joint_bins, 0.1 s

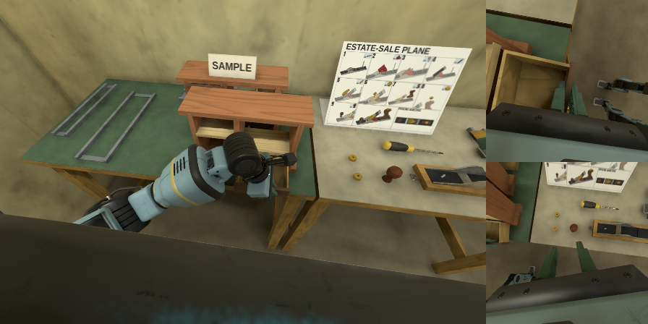R joints 69 82 -27 124 -95 89 19, 426 -402 304, 48 7 -87, 31 -94 10, 36. L joints 56 13 -56 107 45 -89 156, 418 -40 51, 15 -42 -89, -99 -1 -16, 10. Torso joints 478. Base. Head 8 53. Camera 137 11 541, 60 8 -80, 14 -99 0

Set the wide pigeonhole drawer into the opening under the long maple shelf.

128 128 128 128 128 128 128 83 128 128 127 128 128 128 127 1 128 128 128 128 128 128
